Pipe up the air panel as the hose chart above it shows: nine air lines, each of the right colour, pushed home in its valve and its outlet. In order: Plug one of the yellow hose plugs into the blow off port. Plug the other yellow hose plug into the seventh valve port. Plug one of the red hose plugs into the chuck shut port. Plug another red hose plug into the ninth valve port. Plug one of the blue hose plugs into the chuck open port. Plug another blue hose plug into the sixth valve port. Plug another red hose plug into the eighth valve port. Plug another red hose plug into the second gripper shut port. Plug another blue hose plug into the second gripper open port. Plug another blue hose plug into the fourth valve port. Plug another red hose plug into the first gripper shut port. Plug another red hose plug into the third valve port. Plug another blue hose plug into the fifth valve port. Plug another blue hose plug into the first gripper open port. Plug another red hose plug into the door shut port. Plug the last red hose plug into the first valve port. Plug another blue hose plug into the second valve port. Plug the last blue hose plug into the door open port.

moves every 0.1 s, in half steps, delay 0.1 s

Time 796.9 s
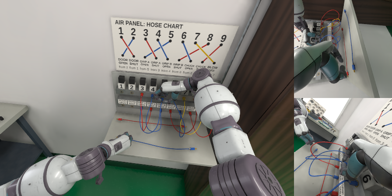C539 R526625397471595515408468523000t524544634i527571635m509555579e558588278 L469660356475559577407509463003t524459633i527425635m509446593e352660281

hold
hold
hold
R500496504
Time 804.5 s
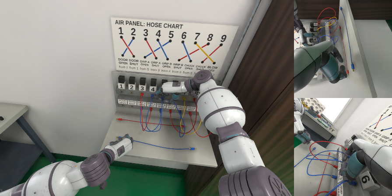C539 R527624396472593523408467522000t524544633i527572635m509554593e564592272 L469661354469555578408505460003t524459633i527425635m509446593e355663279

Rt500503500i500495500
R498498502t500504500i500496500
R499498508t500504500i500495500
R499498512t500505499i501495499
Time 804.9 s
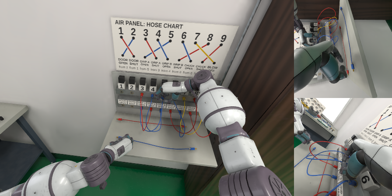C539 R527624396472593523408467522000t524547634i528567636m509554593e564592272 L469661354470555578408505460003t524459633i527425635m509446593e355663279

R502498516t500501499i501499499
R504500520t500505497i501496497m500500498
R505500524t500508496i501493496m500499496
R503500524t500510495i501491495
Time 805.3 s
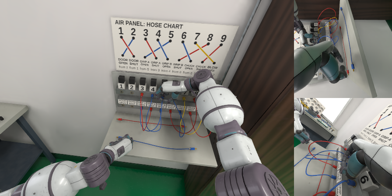C539 R527624397472593522408467522000t525547634i528566636m509554593e561591274 L469661354470555578408505460003t524459633i526425635m509446593e355663279

R502500520m500500496
Rm500500496
Rm500500496
Rm500500496
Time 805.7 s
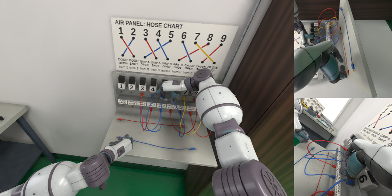C539 R527624399472593523408467522000t525547634i528565635m509554588e560590276 L469661354470555578408505460003t524459633i527425635m509446593e355663279

L501504506500500500500t500498500i500501500
Rt500507497i501496497m500500501 Lt500499500
R502500514t500502499i500503499m500501504 Lt501496499i501503499m500500498
R501500510t499498500i499507500m500501505 Lt500498500i500502500m500499500
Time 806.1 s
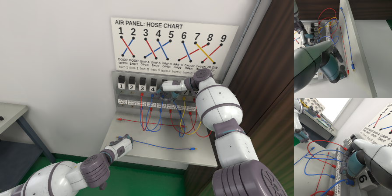C539 R527624399472593523408467522000t525547633i528565635m509554585e560590276 L469661354470555578408506460002t524458633i527425635m509446593e355663279

R500498504t499497500i499508500m500501507 Lt500498499i500502499m500500499
R502492500t498496500i498508501 Lt500501501i500500501m500500501
R503486494498500498500t499497500 Lt500499500i500502500
R504478483t500499500i500501500 L501502510t501496498i501505498m500500497
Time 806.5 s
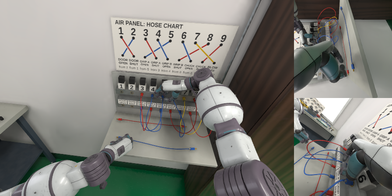C539 R527623399472593523408467522000t524544633i527573635m509555592e561590275 L469661355469555578408506460000t524456633i527427635m509446592e355663279

R507468473i500499500e534492476 L502504522t501500500i500501500m499500500
R505466455e552500458 L507510544t500501501i500499501
R499474436i500499500e562514441 L509516563m500500502
R493484414e570528422 L510520577
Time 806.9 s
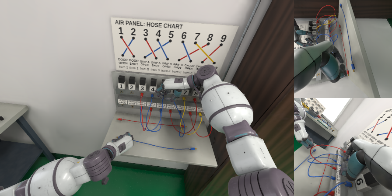C539 R528617392474594522408469523000t524543633i527573635m509555593e568589270 L470663361469555578408505460000t525455633i527429635m508446592e356662281

R491490400e571532412 L509522583
R490498392500500502500e568532406 L509522582502502500500
R490504392e560528407 L508520574
R496514408504504498500 L506514556
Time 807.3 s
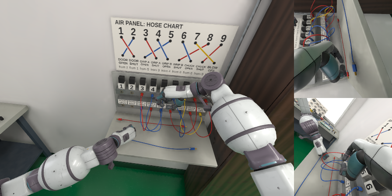C539 R526615372474594523408469523000t524543633i527573635m509555593e582594253 L472668378469554578408505460000t524456634i527428636m509446593e359660288

R504526429509508493500 L504510536
R515542454517512486500 L502506518
R521552474522516481500 L501502506
R527558485524518479500
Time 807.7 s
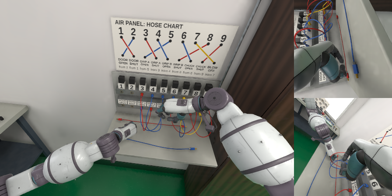C539 R528622359484593533407474527000t524543633i527573635m509555593e592599235 L473670384470554578408505461000t524456634i527428636m509446593e361659291

R527564487524520479500
R529562489526520477500e521514435
R529562489526520477500e519514438
R529562487526520477500
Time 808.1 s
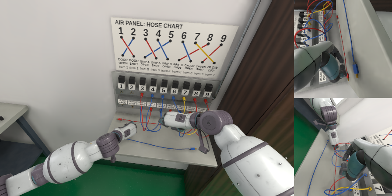C539 R535634358504587549408484537000t524543633i527573635m509555593e596603222 L473670384470554578408506461000t524456634i527428636m509446593e361659291

R527564487526520477500
R527562489528520477500
R527564489528520477500
R525566489526520477500
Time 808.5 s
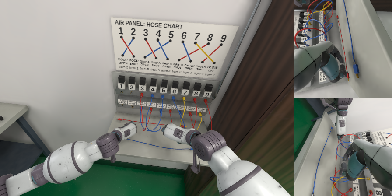C539 R542647356525575562412490547000t524543633i527573635m509555593e598609211 L473669384470554578408506461000t524456634i527428636m509446593e361659291

R525564493526520477500
R525560505524518479500
R522556522518514482500
R519548548513510487500
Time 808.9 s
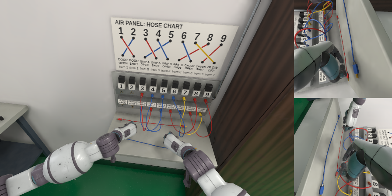C539 R548658356543559568418494557000t524543633i527573635m509555593e592624202 L473669384470554578408506461000t524456634i527428636m509446593e361659291

R516542569
R513536579
R510528577502502498500
R507524560
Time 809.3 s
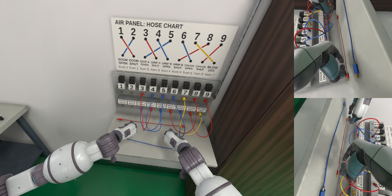C539 R551666369547555569419495559000t524543633i527573635m509555593e585631209 L473669384470554578408506461000t524456634i527428636m509446593e361659291

R504516540
R502506520
hold
hold
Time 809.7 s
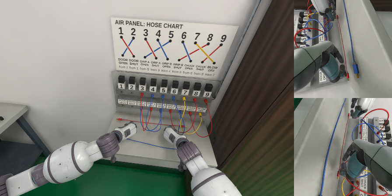C539 R552669376548554569420496560000t524543633i527573635m509555593e582632217 L473669384470554578408506461000t524456634i527428636m509446593e361659291

R500500500
R500502504t500502500i500498500 L500500504t500497500i500502500
R502504522t500505500i501495500 L502504522t500494500i500505500
R505508544 L507508542
R507512566t500504500i501495500 L509512563t500495500i501505500
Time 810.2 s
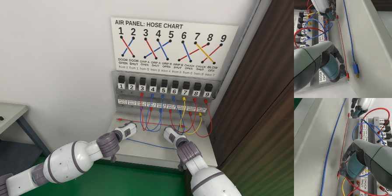C539 R552670378548554569420495560000t524545633i527571635m509555593e581632219 L473670386470554579408506461000t524454634i527430636m509446593e361659292

R508516578t500504500i500495500 L510514577t500499499i500502499
R506516576t500504500i500495500 L510512577t501496497i501505497m500500498
R505512568t500504500i501495499 L509510567498500498500t500498498i500503498m500501496
R506512556t500505499 L506510556t500498499e517486528
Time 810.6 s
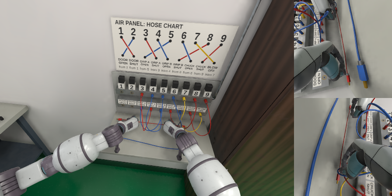C539 R554672392548554569420495560000t524549634i528566636m509555593e577629232 L475672400469554578408505460000t524450633i528433635m509446592e367657298

R507508544t500506499i501496498 L505510546m500500496
R502512518t500503499i500499499 L502512522m500500497
R497514492t500503497i500496497m500500499 L500512498m500499497
R494510464t501506496i501493496m500499496 L497508476
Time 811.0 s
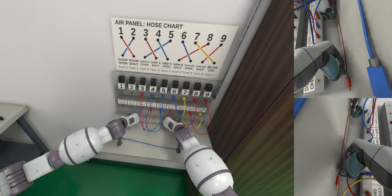C539 R555675401548554569420495560000t524550635i528566637m509555593e574626240 L476675409469555578408505460000t524450633i528434635m509446587e370655302

R494506446t502509495i502490494 L496500464t500497499i500503499
R495504440i502491495m500500496 L496500460t501493497i501506497m500500499
R495504440m500500496 L496500462t502491496i502508496m500500497
R496504442m500500496 L496500464m500500496
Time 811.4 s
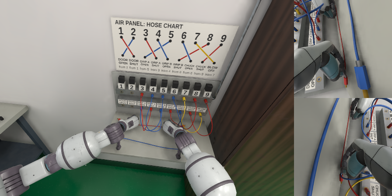C539 R553675392548554569420495560000t523551633i528565635m509554589e576630232 L476676403470555578408506461000t524450633i528434635m509446586e368657299

R496504442m500500496 L496500462t501492496
R495504440m500500496 L498500462m500500497
R493504440m500500496 L498500462m500499497
R495504440m500500496 L498500462i500508496
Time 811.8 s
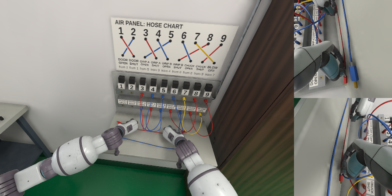C539 R552675381548554569420495559000t523551633i529565636m509554584e579634221 L475676395470555578408506461000t524449633i529434635m509446582e365658295

R496502444 L496496464m500499498
R497486458m500501498 L497482474
R499470474498500502500m500501498 L496466486i502509495
R502460486497506506500 L495460490497492494500
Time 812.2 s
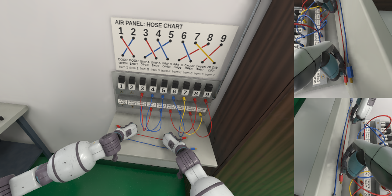C539 R551675370548554569420495560000t523551633i529565636m509555580e581636211 L474675388470555578408506461000t524449633i528434635m509444579e363660291

R507470489495514513500m500501499 L491470487493484489500e513508493
R508482485494522519500 L487484477490476483500e522520479
R514488480492528523500 L483490474488470481500t501493496i501507496m500499499
R514494476492530523500t502506497i500495497m500500502 L480498468488468479500t500498499i500502499m500499497
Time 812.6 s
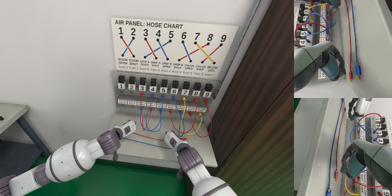C539 R552668367549560563426491566000t523551633i529565636m509556578e581636209 L472668385467560573413511452000t524449633i528434635m509444579e365661290

R514496476492532523500m500499502 L480498468487468477500t500500499i500501499m500500501
R514496478492532523500t502505497m500499503 L481498470487468477500m500501504
R516496478490532523500t502503498i501497498m500500498 L481498470488468479500i500501499m500502506
R514496478490530523500t501501499i501499499m500500499 L481498470488468479500m500501505
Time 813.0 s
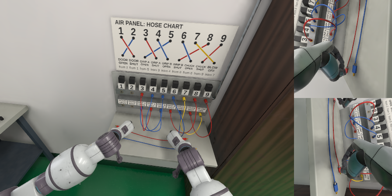C539 R555668361549572549444483581000t523551633i528565636m509555580e576643206 L468668378464573558428518433000t524450633i528434635m509444579e371667281

R516498478493530525500t501501499m500500502 L479500470486468479500
R515498476493530525500t501501499m500499505 L479498470486468479500m500500502
R516496478492532523500t501501499i500499499 L479498470488468479500m500500502
R516496478490530523500m500500503 L478498468487468477500
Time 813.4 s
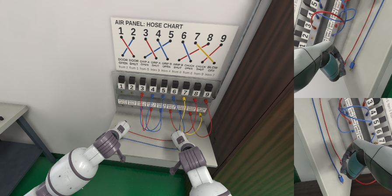C539 R558668356544583534466480592000t523550633i528566636m509555582e571648205 L463668371465583543448520417000t524450633i528434635m509445584e378672273

R516500478490530523500 L476500468487468477500
R518496478490530523500 L477498470486468479500
R517498476490532523500 L477500470486468479500e531510470
R517498476490530523500 L477498470486468479500e507502491
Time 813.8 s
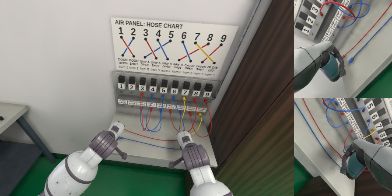C539 R561668351535592521490482598000t523550633i528566635m509555585e568651206 L459668364471592527470519406000t524450633i528434635m509445585e386676264

R516500478490530523500 L477498470488468479500e500500496
R514500482492526521500 L479500474488472481500e511504489
R512498485494520515500 L486502479490478485500
R507498491497512508500t501501499 L493500489
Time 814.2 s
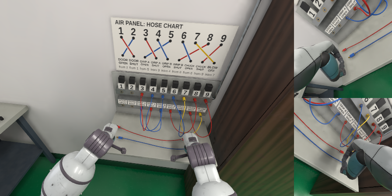C539 R563668345522597509513488598000t523550633i528566635m509555585e565653207 L454668358482597514494513401000t524450633i528434635m509445585e387677261

R504500496
hold
hold
L500500500
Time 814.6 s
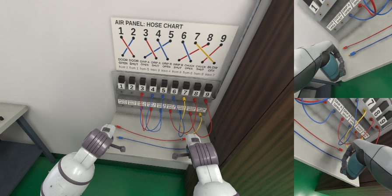C539 R564668344518598507518490598000t523550632i528566635m509555585e564653207 L454668356484598511499511401000t524450633i528434635m509445585e389678259

hold
hold
L500498498
hold
hold
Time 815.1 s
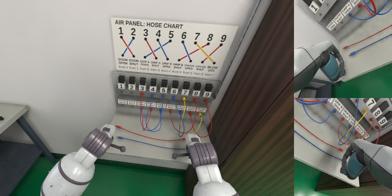C539 R564668344518598507518490598000t523550632i528566635m509555585e564653207 L454668356484598511499511401000t524450633i528434635m509445585e389678260

hold
R502502514t500499500i500501500m500500501 L503502512t501500500i500500499m500500501
R503504530t500493500i499508500m500499504 L505504530t500506500i499493500m500500503
R505508550t500485502i498515500m500500507 L506506554t500513501i498487501m500499504
R507512564t500485501i498515500m500500507 L508508574t500514501i498485501m500498504
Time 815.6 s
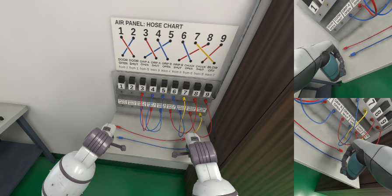C539 R565668346518598507518490598000t523548632i528568635m509555586e563653210 L454668358484598511499511401000t524452633i528432635m509445586e390677261

R506512558t501490500 L509510582t500510500i499490500m500500503
R504506540 L509508580m500501504
R502502518t501500500 L507504562
Ri500499500 L504502540
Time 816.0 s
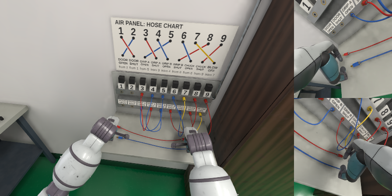C539 R566670358518598506518491598015t524534633i526583635m509555593e561651219 L456670374484598510499510401013t524465633i526418635m509445591e394675271

L502502518i500501500
L499500506t500499500
R500500500t500501500i500499500
hold
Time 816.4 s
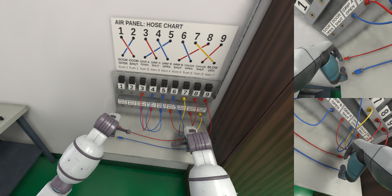C539 R566670358518598507518490598014t524534633i526582635m509555593e561651220 L457670379484598510499510401013t524465633i526418635m509446593e396674274

Le493498507
L502500500e470490523
Le446480540
Le437472549
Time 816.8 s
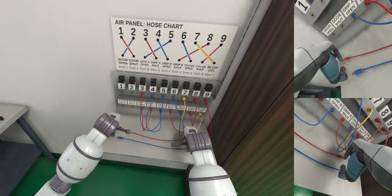C539 R566670358518598507518490598013t524535633i526581635m509555593e561652220 L457670379484598511499511401012t524464633i526419635m509446593e393673276

Le437470551
Le439466551
L500500500498500498500e441464551
Le445460552
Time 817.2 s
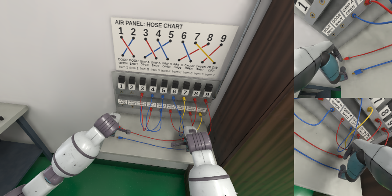C539 R566670358518598507518490598013t524535633i526581635m509555593e561652219 L457671379483598511499511401012t524464633i526419635m509446593e380667286

Le449458550
Le451456550
Le455452549
L500500500e457452547
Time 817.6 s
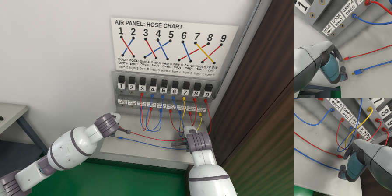C539 R566670358518598507518490598013t524535633i526581635m509555593e561651220 L457670379484598511499511401012t524464633i526419635m509446593e369659296

Le469464534
hold
hold
hold
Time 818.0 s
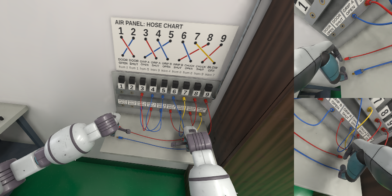C539 R566670358518598507518490598013t524535633i526581635m509555593e561651219 L457670379484598511499511401012t524464633i526419635m509446593e363652303

hold
L498500500
Re518486498
Re544466495
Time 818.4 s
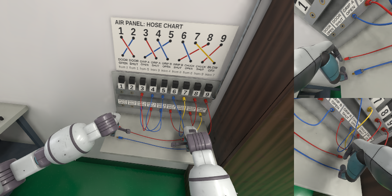C539 R566670358518598507518490598013t524535633i526581635m509555593e561651219 L457670379484598510499510401012t524464633i526419635m509446593e363652303

Re562450493
Re566444495
Re562440497
R500500500e558438500
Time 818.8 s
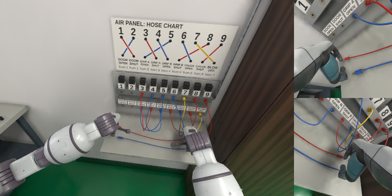C539 R566670358519598507518490598013t524535633i526581635m509555593e571643218 L457670379484598510499510401012t524464633i526419635m509446593e363652303

Re554436500
Re551436503
R500500500e547436505
Re543434507
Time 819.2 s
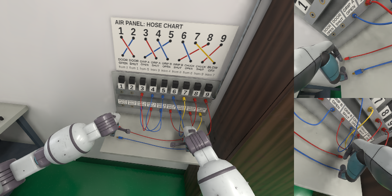C539 R566670358519598507518489598013t524535633i526581635m509555593e582630219 L456670379484598510499510401012t524464633i526419635m509446593e363652303

Re539434508
R500498500e535434510
Re525450507
R500502498
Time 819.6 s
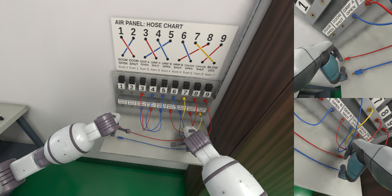C539 R566670358519598507518489598013t524535633i526581635m509555593e591617220 L457670379484598510499510401012t524464633i526419635m509446593e363652303

hold
hold
hold
R499500508498494500500t500501500i500498500 L505502508500506500500i500502500
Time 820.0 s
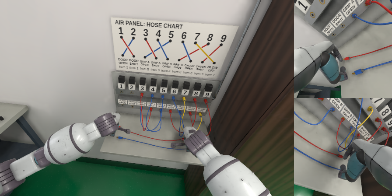C539 R566670358518598507518489598013t524535633i526581635m509555593e592614221 L457670379484598510499510401012t524464633i526419635m509446593e363652303

R496504519498490500500t500504500i500495500 L510506515498514500500t500496500i500505500
R491510531498482500500i500496500 L517512524498524500500
R488516538496478500500t500504500 L522514532496530500500
R488514540496476500500t500499499 L522516534496532500500t500501500
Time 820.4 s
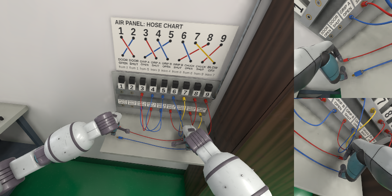C539 R565671361518598507511491599008t524538633i526577635m509555593e591613223 L459671382484598511490509401008t524462633i526423635m509446593e362650304

R490514537496478500500t500501499i501497499m500500498 L520516532498530500500t501498499i501503498m500500497
R494520523498486500500t500499500i500499500m499500500 L512522521498520498500t500501500i500501500m499500500
R495522511500494500500i500499500 L507522509500510498500i500501500
R500518502t500501501i500501501m500500501 L504518502t500500501i500498501m500500502
